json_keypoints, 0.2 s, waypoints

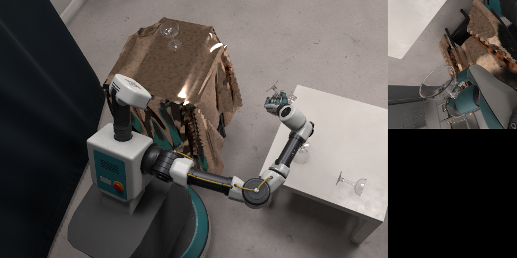R 621 -440 783, 95 28 -15, -28 54 -79, 9, tips 16 33 124, 24 57 126, 6 58 125, -10 43 56, -22 42 51. Camera -234 -697 2112, 38 34 -86, 43 -89 -16
{"arm": {"points": [507.2, -473.4, 800.3, 625.1, -447.6, 794.3, 616.9, -431.8, 771.1], "thumb": [15.6, 33.3, 123.9], "index": [23.7, 56.7, 125.9], "middle": [6.4, 58.4, 124.8], "ring": [-10.4, 42.7, 56.1], "little": [-22.0, 42.0, 51.1]}}

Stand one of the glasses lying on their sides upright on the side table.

{"arm": {"points": [514.4, -450.2, 812.9, 625.7, -404.8, 819.4, 621.6, -396.6, 801.6], "thumb": [17.8, 49.9, 118.1], "index": [21.7, 48.2, 122.7], "middle": [5.9, 50.9, 121.3], "ring": [-10.6, 43.0, 56.0], "little": [-21.6, 42.0, 51.0]}}
